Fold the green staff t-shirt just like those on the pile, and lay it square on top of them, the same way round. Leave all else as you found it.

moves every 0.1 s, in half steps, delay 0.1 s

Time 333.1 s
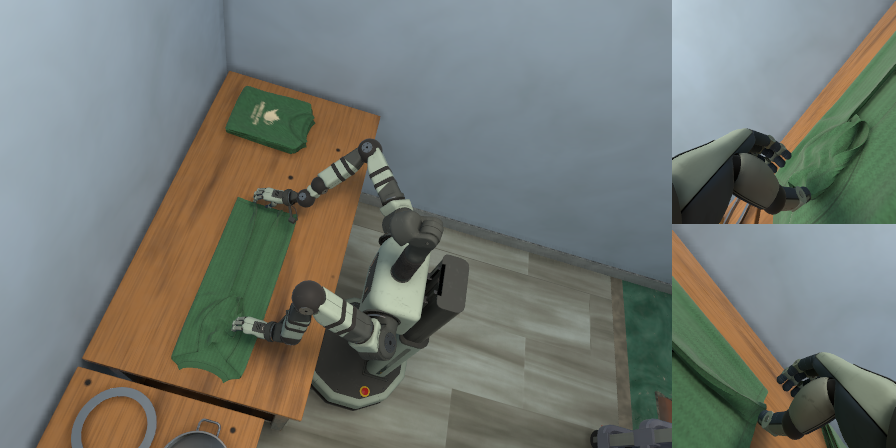C561 R493904483457589512414455524037t513514604i517564605m504564605r490565602e590837505 L484902361460591512587542475038t513486605i518435605m503436606r490435602e530802351

R510484503492502470500 L491480504492500474500
R507484500494500471500 L486482503492500474500
R505482499495500474500 L486484501493498477500
R505482496494500475500 L487484502494498478500
R505486496494502478500 L489486503495500481500
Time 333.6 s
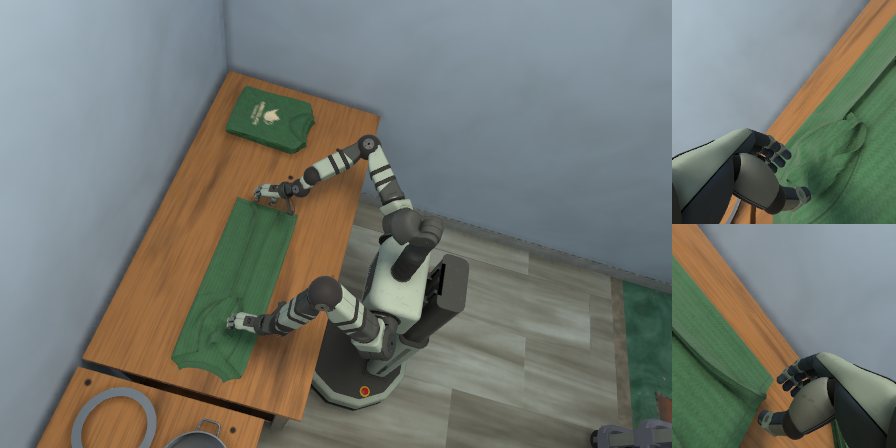C561 R496900484481598506406480526037t513514604i517564605m504564605r490565602e587829502 L482898362481598505595519474038t513486605i518435605m503436606r490435602e540791351

R504488498497500482500 L489488503496502484500
R504490498498500487500 L493492500497500489500
R503494499499500495500
hold
hold
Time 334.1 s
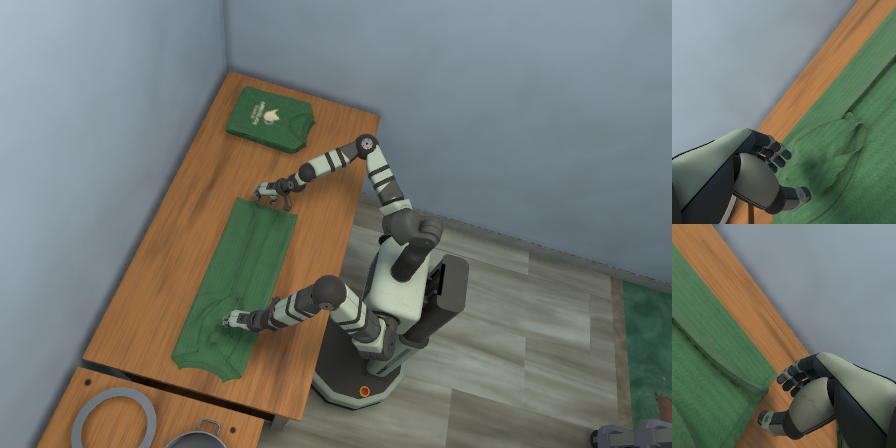C561 R497898483492600502404492527037t513514604i517564605m504564605r490565602e584824499 L480896362492600503596509473038t513486605i518435605m503436606r490435602e542789351

hold
L501500498
hold
R500498496 L498502499
hold
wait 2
